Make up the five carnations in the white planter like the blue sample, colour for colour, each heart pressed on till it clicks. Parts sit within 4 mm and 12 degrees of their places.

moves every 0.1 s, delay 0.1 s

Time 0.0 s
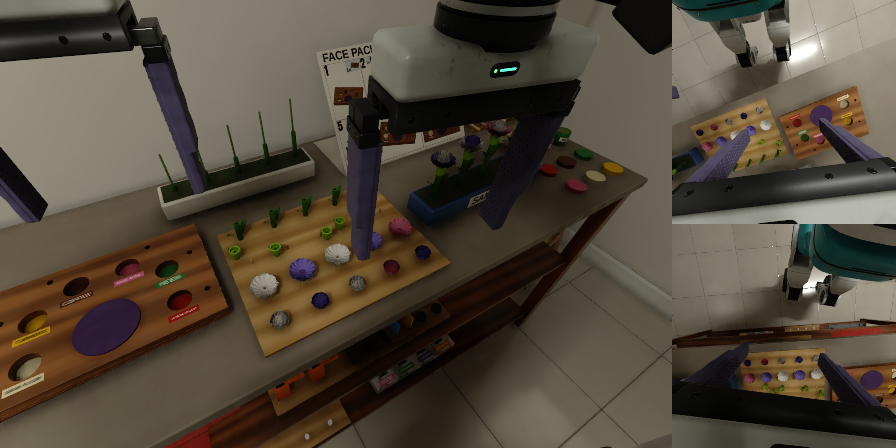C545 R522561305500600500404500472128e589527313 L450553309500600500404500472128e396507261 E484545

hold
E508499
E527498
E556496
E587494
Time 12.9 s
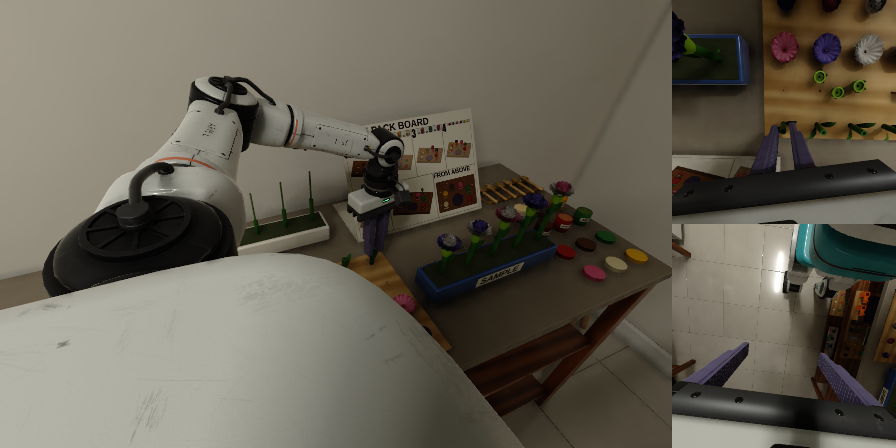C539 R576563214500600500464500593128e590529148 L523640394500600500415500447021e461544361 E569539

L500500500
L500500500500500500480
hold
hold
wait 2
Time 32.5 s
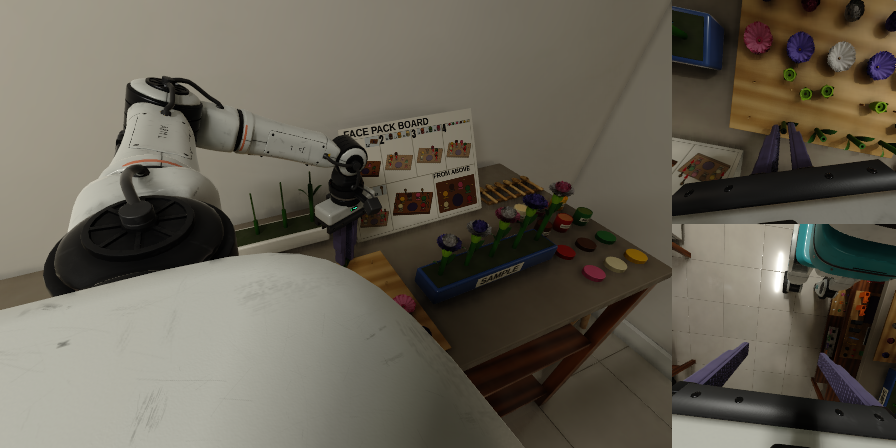C539 R576563214500600500464500593128e590530148 L505640388500600500426500433011e444543356 E569539

hold
hold
hold
L500491500
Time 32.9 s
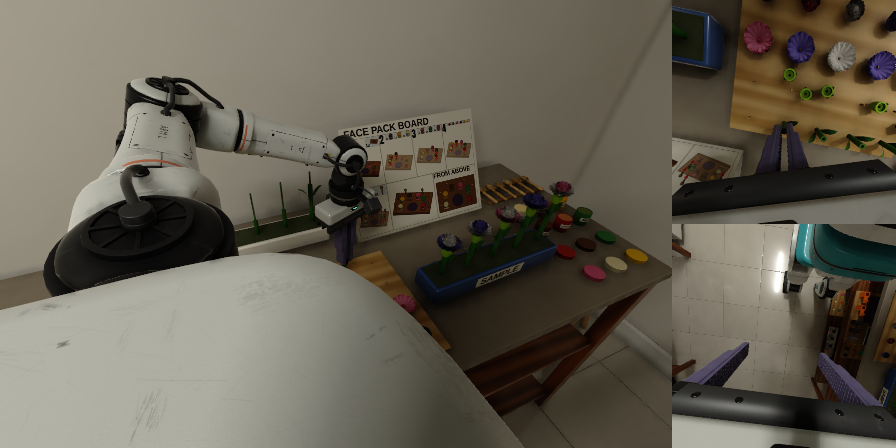C539 R576563214500600500464500593128e590530148 L505640388500600500426500433010e444543356 E569539

L499480501
L493472505500503500500
L486468510500507500500
L479465517500510500500e486502492
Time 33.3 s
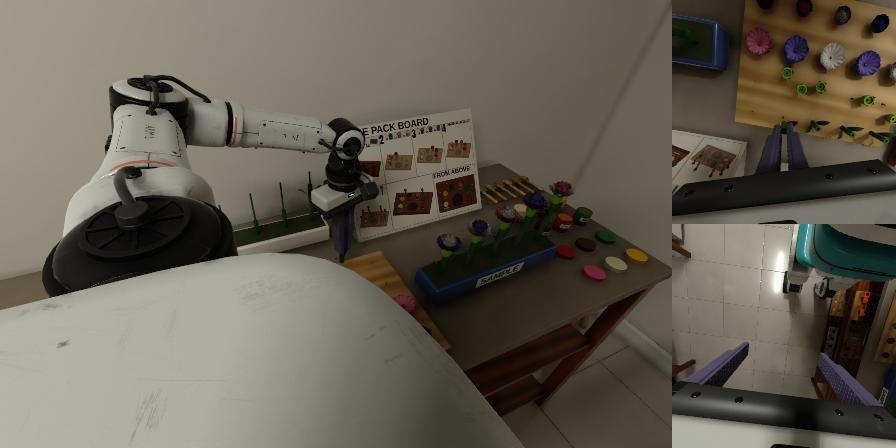C539 R576563214500600500464500593128e590530148 L503630389501600500423501436010e440542354 E569539

L474462522500512501500e486505492
L471461522500513501500
L471462520500513501500
L473462520500513501500
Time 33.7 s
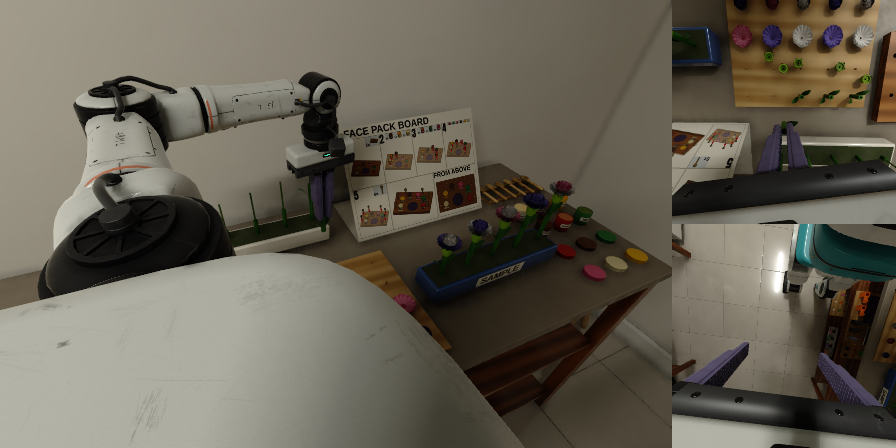C539 R576563213500600500464500593128e590530148 L490611399501600500411501453010e433543350 E569539

L474463522500513501500
L473464522500513501500
L472464522500514501500
L471465524500515501500
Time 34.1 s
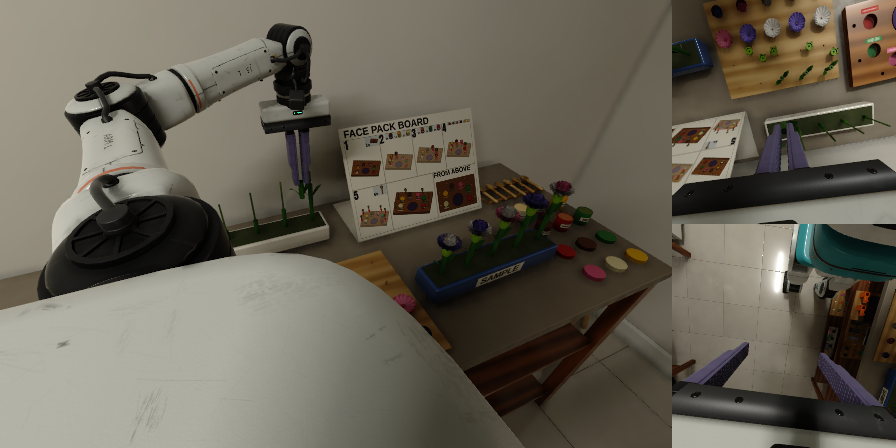C539 R576563214500600500464500593128e590530148 L478594409501600500404501473010e433542350 E569539

L471470524501514501500
L476487520501511501500
L483504514501508501500
L491512508
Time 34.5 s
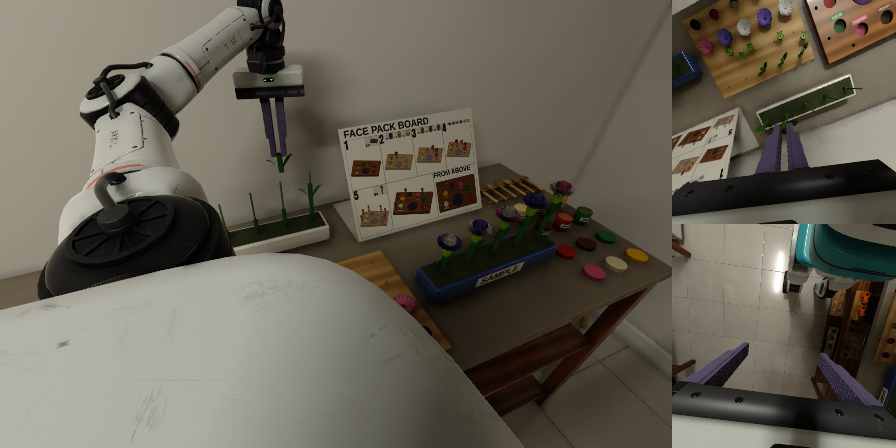C539 R576563214500600500464500593128e590530148 L467588417501600499400501490010e436541352 E569539

L497513503
L500508500500500500500
hold
hold
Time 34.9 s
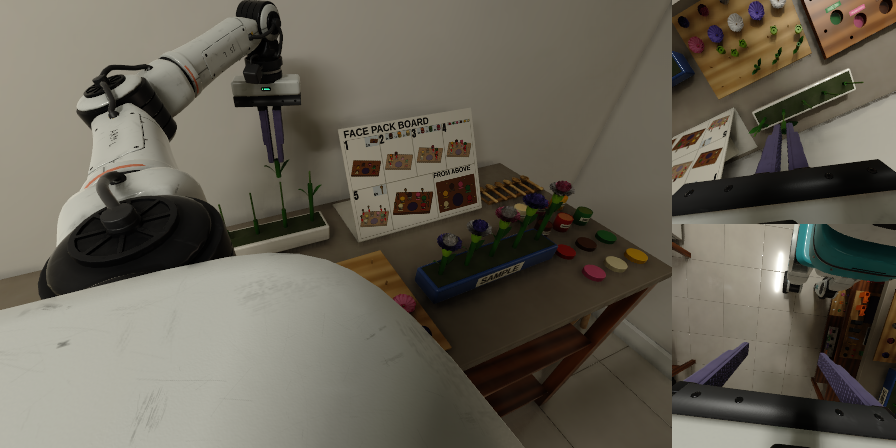C539 R576563213500600500464500593128e590530148 L466591418500600500400500491010e436541352 E569539

Re500500499 L499504501e501504500
L499508501
L500508501
L499508500
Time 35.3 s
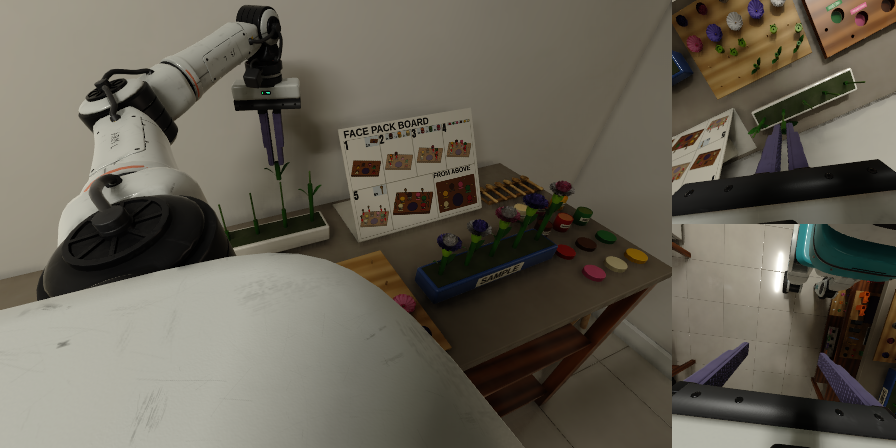C539 R576563213500600500464500593128e590530148 L466593418500600500400500491010e436542352 E569539

L500508500
L500507500
L500506500
hold
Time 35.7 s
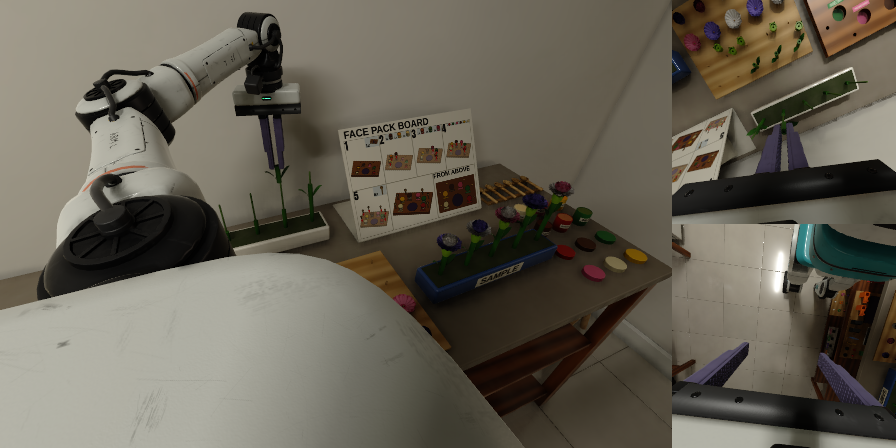C539 R576563214500600500464500593128e590530149 L466595419501600501400501491010e435542352 E569539

hold
L499503501
L499500501
L500497501
L500494501
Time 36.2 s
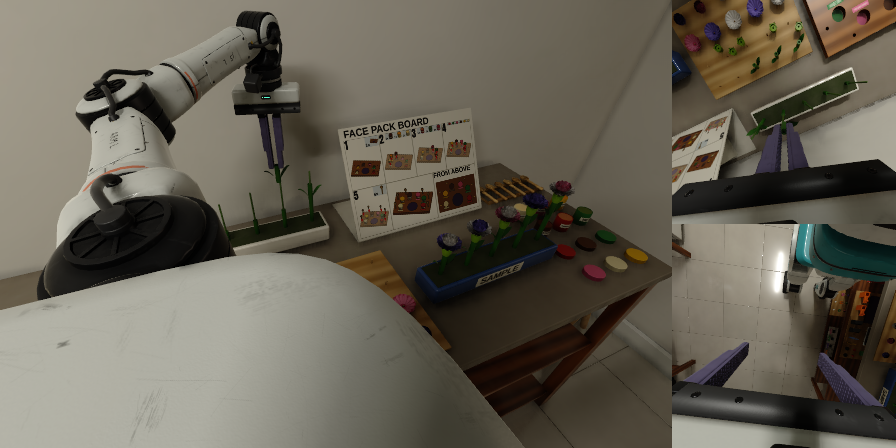C539 R576563213500600500464500593128e590530148 L466595418501600500400500491010e435542351 E569539

hold
L500498500
hold
hold
hold
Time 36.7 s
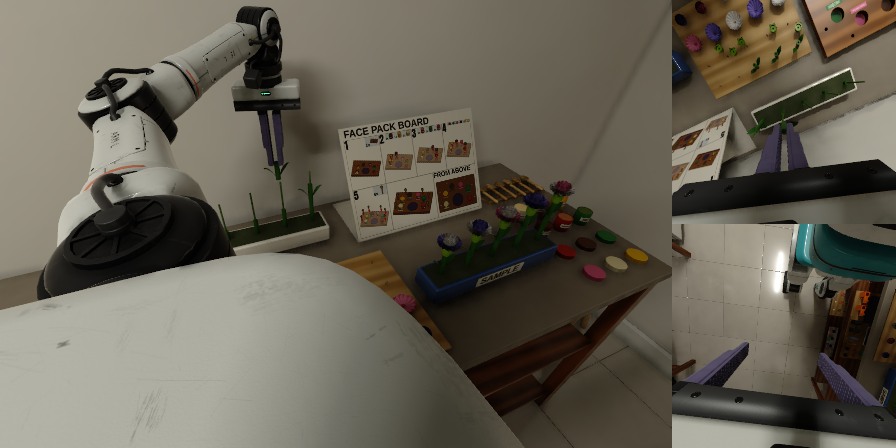C539 R576563214500600500464500593128e590530148 L466593419500600500400500491010e435542352 E569539

L501501499
L500503499
L499505499
L500506500
L501507500
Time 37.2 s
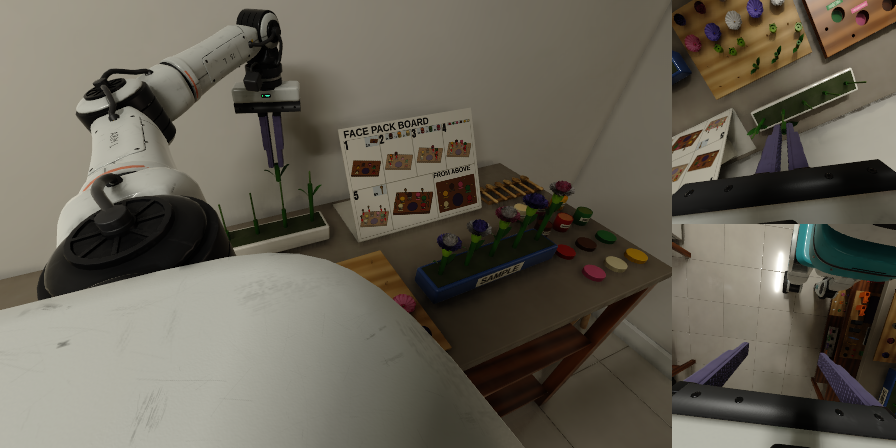C539 R576563214500600500464500593128e590530148 L466595418500600500400500491010e435542351 E569539

L501506500
hold
hold
L501503501
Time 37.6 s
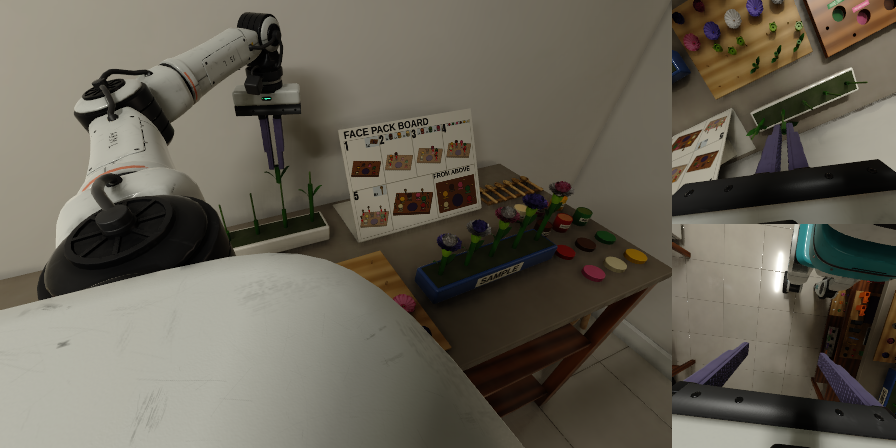C539 R576563214500600500464500593128e590530149 L466595418500600500400500491010e435542352 E569539

L501500501
L500497501
L500494500
L500495499
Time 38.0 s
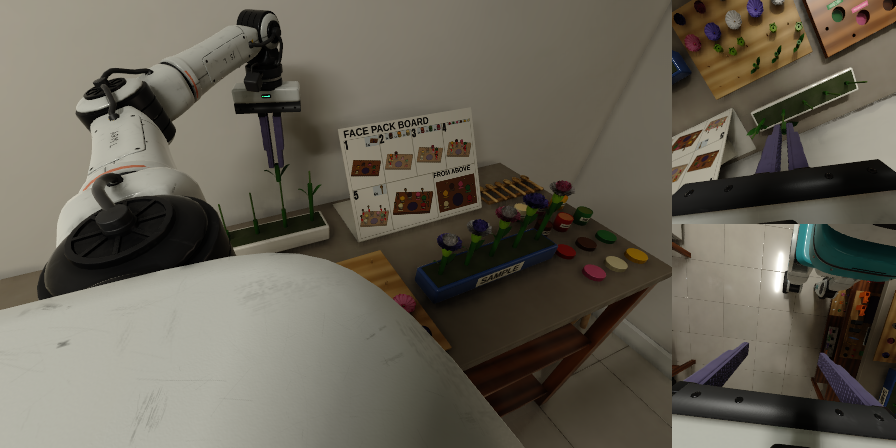C539 R576563213500600500464500593128e590530148 L466594418501600500400501491010e435542351 E569539

hold
hold
L501501501
L501501502
L501503501
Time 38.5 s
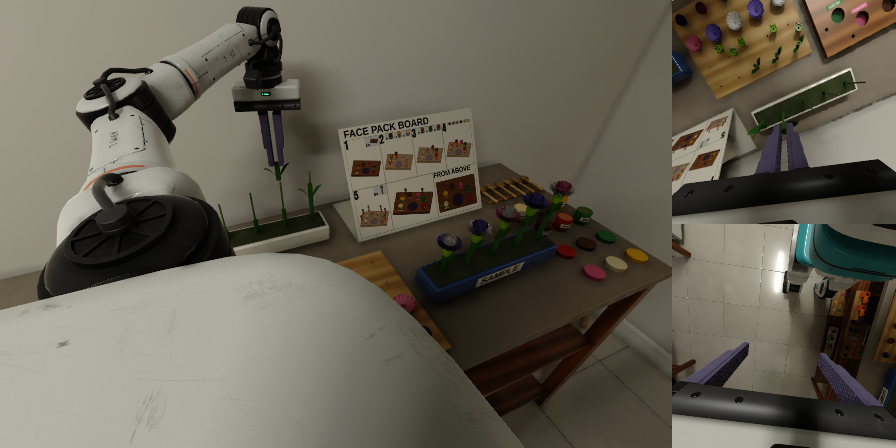C539 R576563214500600500464500593128e590530148 L467594418500600500400500491010e436542352 E569539

L501505500
L500507500
L500507500
L500504500
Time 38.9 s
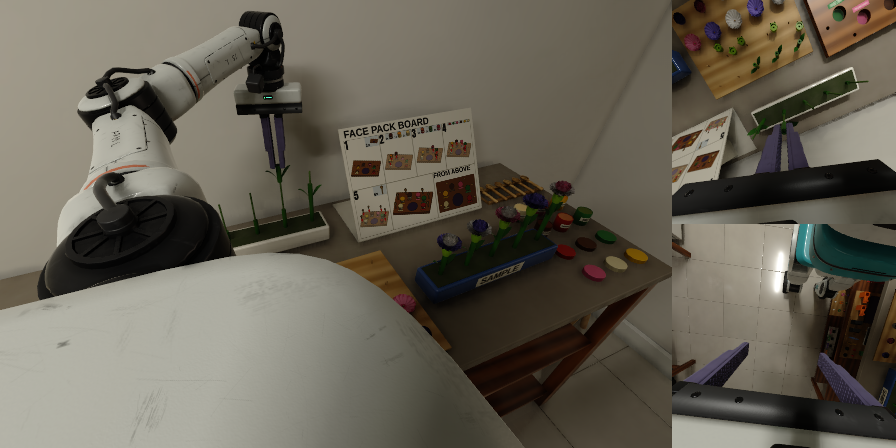C539 R576563214500600500464500593128e590530148 L467596419500600500400500491010e435542352 E569539

hold
L500500500
hold
L500502500
L500510501
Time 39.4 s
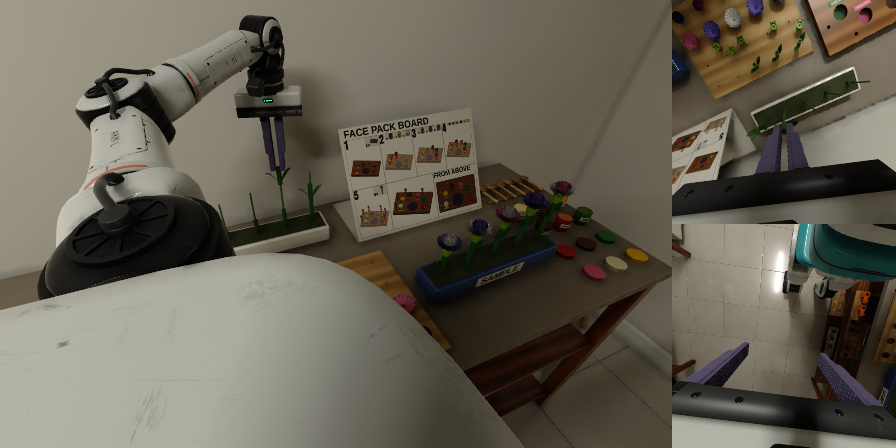C539 R576563214500600500464500593128e590530148 L467597418500600500400500491010e435542351 E569539

L500518501
L500523500
L500526499
L499527500e498504498
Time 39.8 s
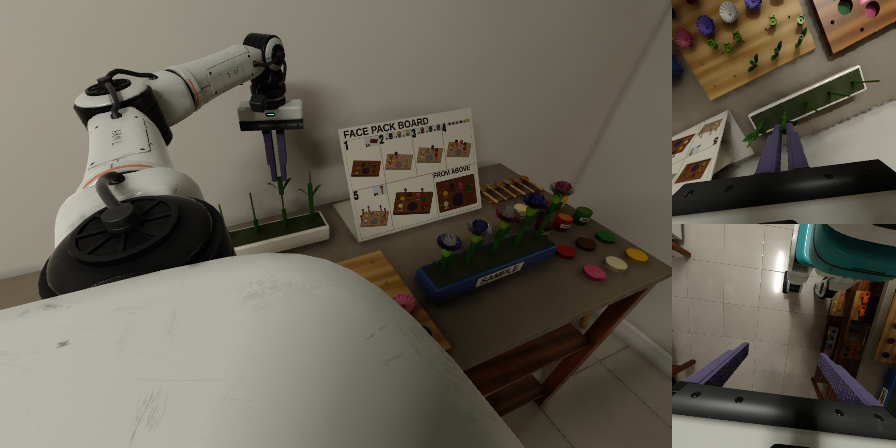C539 R576563214500600500464500593128e590530148 L467607418500600500400500491010e434542351 E569539

Re499498498 L499525501e500505498
L499518500
L499512500501500501515
L499507500500500500510
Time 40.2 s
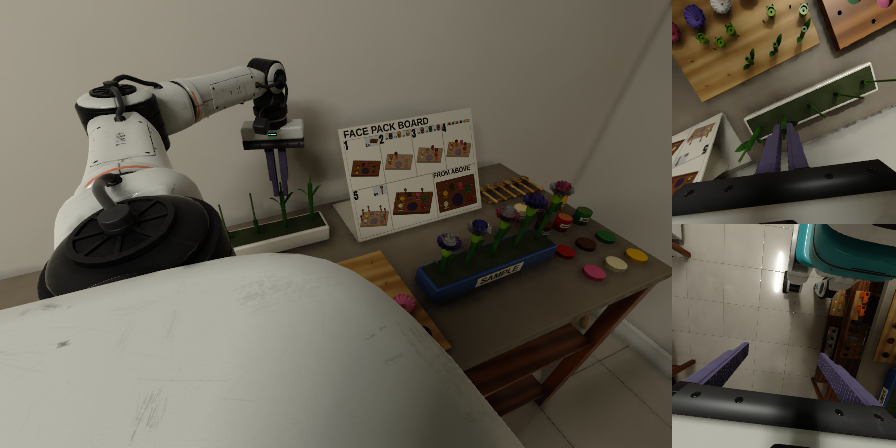C539 R576563214500600500464500593128e590529148 L467615418500600500400500491010e434543351 E569539

L499502501500500500500
hold
hold
hold
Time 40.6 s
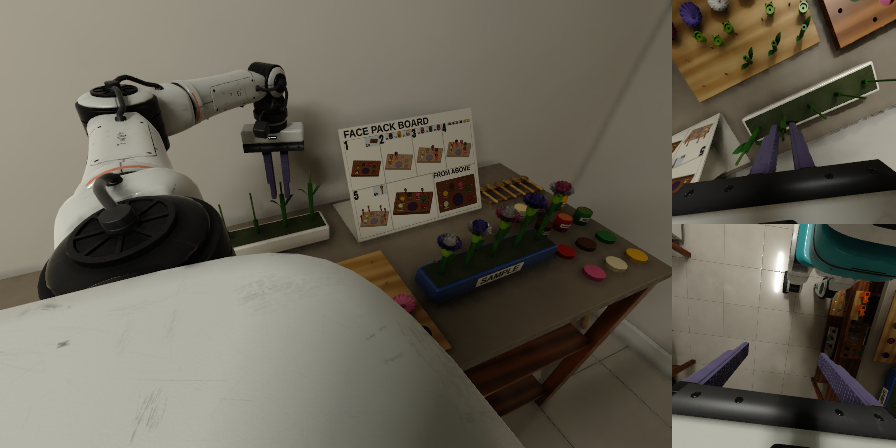C539 R576563213500600500464500593128e590529148 L466616419500600500400500491020e434543351 E569539

hold
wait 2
L500486500
L501470499
L504461493500497500500
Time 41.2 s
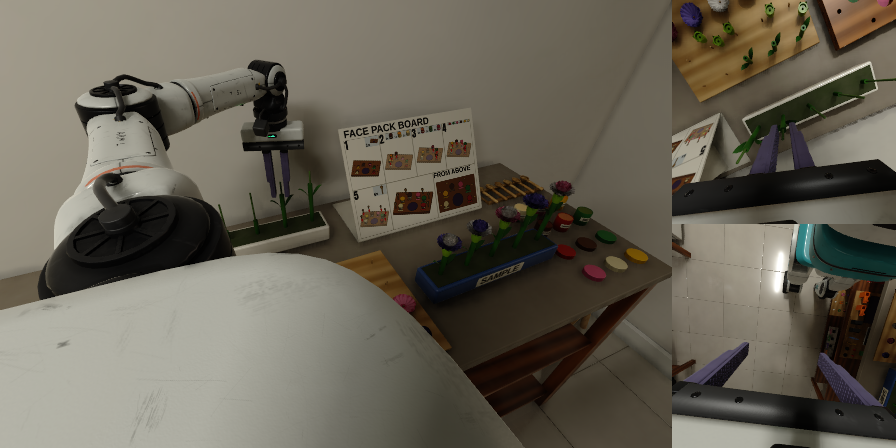C539 R576563213500600500464500593128e590529148 L467611418500600500400500491020e434543351 E569539

L508460486500494500500
L513476476500489500500
L519498468499484500500e488505491
L521515465499482500500e487508490
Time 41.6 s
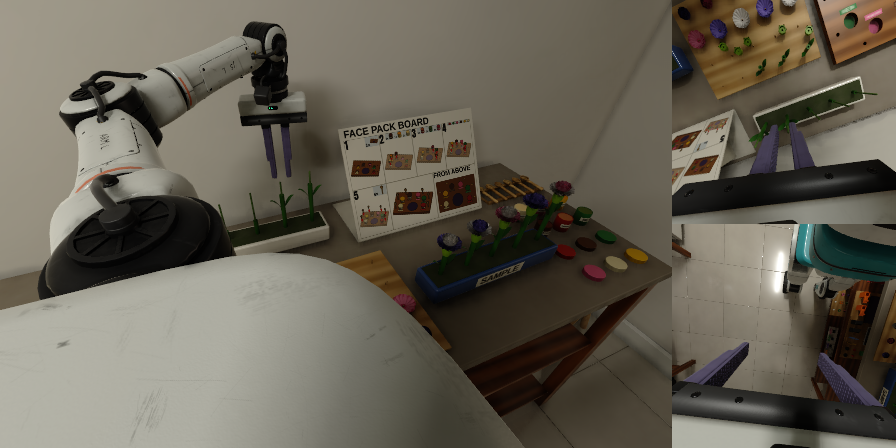C539 R576563214500600500464500593128e590529148 L471598411500600501402500478020e429543348 E569539

L521525464499482500500
L521532463499482500500
L521536463499483500500
L521537463499483499500
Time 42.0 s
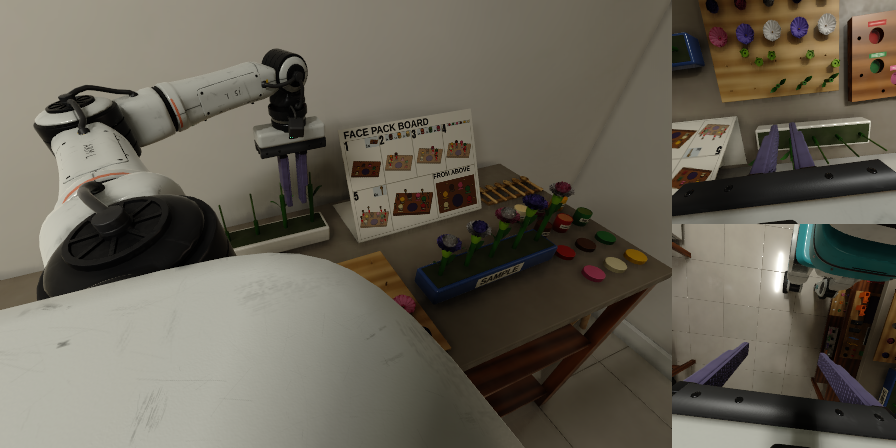C539 R576563214500600500464500593128e590529148 L479608397499600501410500456020e425545345 E569539

L519537465499484499500e498503498
L514535472499487499500e499503499
L510532481500491499500e501500501
L505526490e504500503
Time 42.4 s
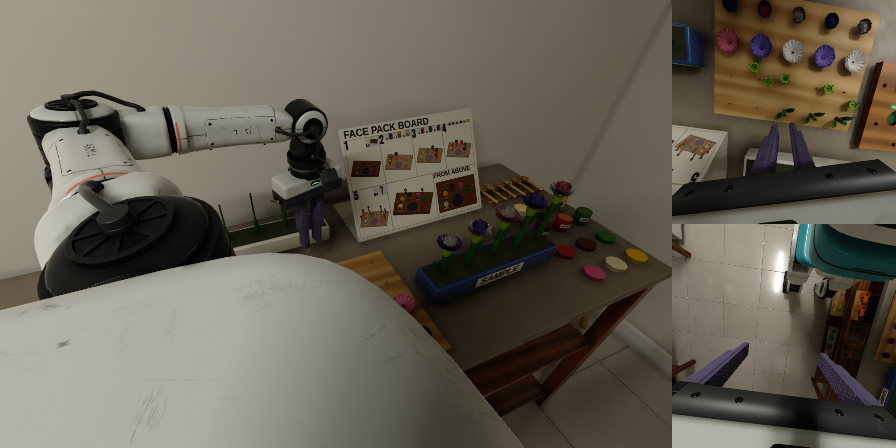C539 R576563213500600500464500593128e590529148 L488626381499600500424500435020e424545344 E569539

L501518497
L500508500
hold
hold
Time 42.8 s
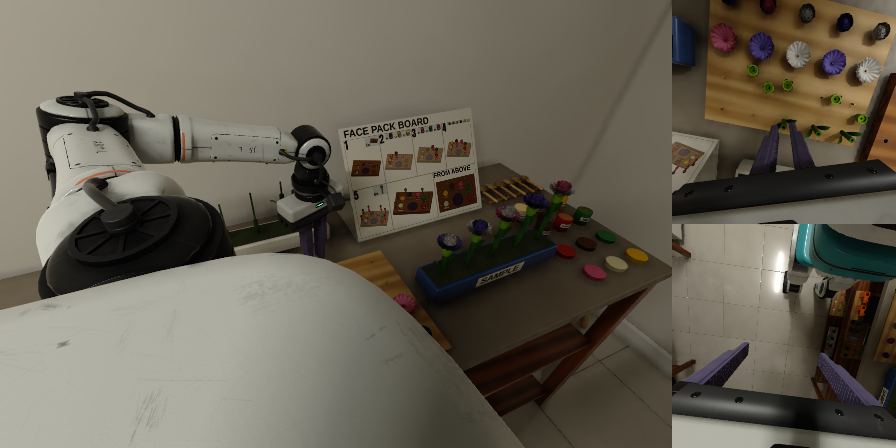C539 R576563213500600500464500593128e590529148 L488632380500600500426500433020e425545345 E569539

L499507502
L499514503
L499515502
L499512501
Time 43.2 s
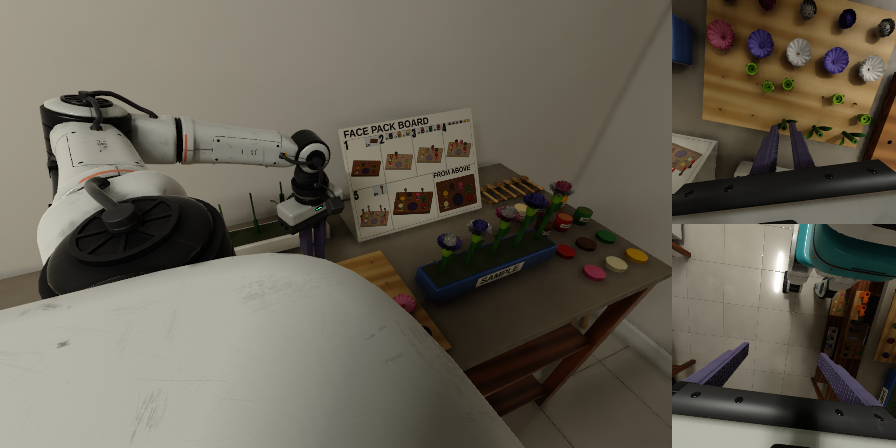C539 R576563214500600500464500593128e590529148 L488636381500600500425500433020e426544346 E569539

L500510500
L500507501
L500504501
hold
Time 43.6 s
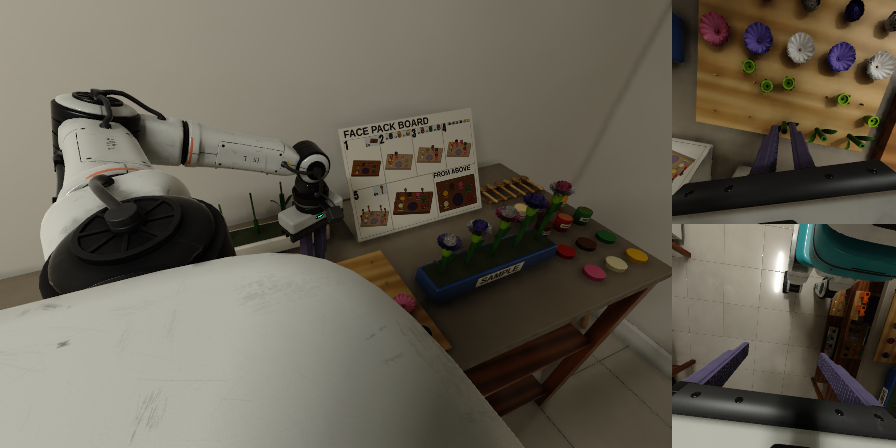C539 R576563214500600500464500593128e590529148 L488640381500600500425500433020e427544346 E569539

hold
L500500500500500500480
hold
hold
hold
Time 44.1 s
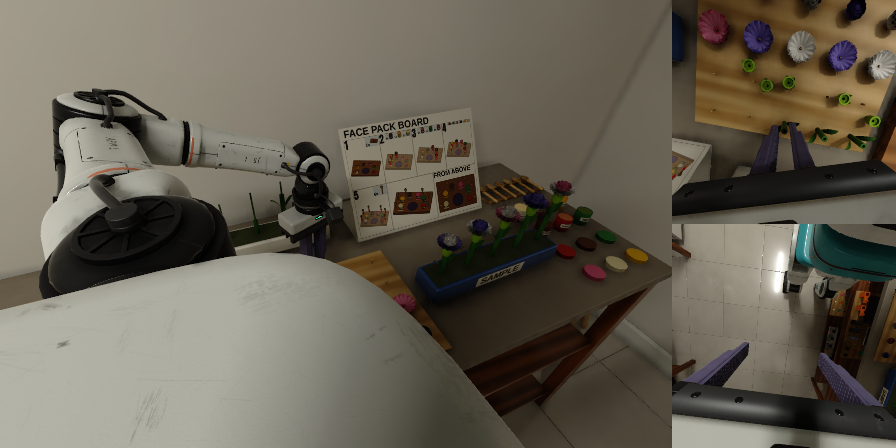C539 R576563214500600500464500593128e590529148 L488640381500600500425500433011e427544347 E569539

hold
hold
L500490499
L499480500
L494473504500502500500e490502492
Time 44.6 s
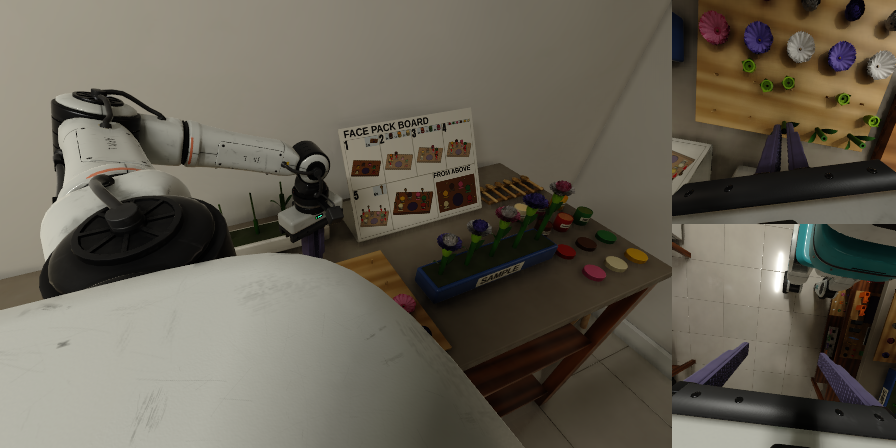C539 R576563213500600500464500593128e590529148 L488638381500600500425500433010e427544346 E569539

L488469510499506500500e489503491
L481466517499509500500e491502492
L475464522500512500500e491501492
L474463524500513501500e493499494
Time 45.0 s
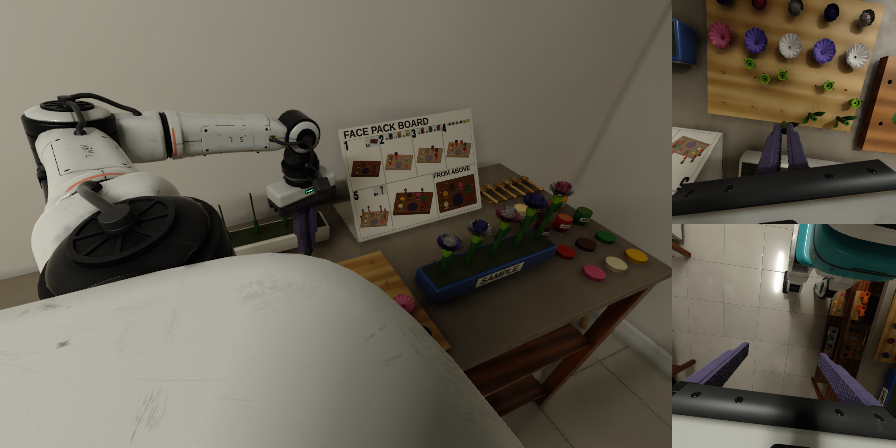C539 R576563214500600500464500593128e590530148 L481623386501600500419501442010e421546341 E569539

L473462523500513501500e498500498
L474462524500513501500
L473464524500513501500
L473466523500514501500
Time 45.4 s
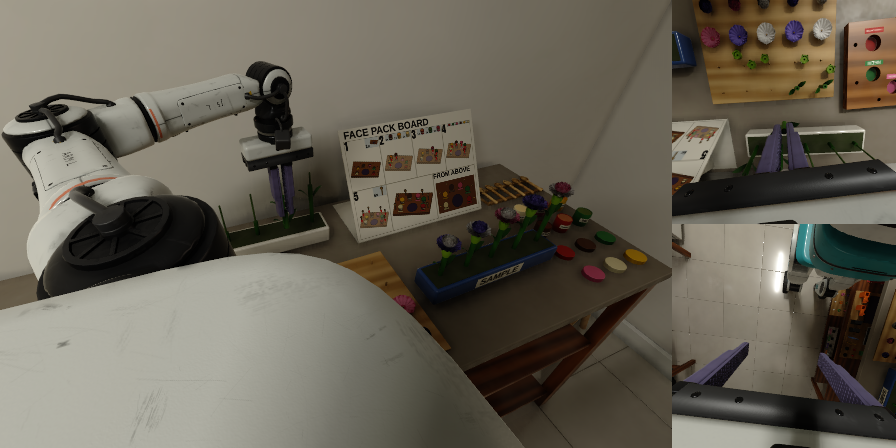C539 R576564214500600500464500593128e590530148 L470606397501600500409500460010e421545341 E569539

L473466524501514501500
L471471526501515501500
Re500501500 L471478526500516501500e509486508
L476493521500512501500e506485504
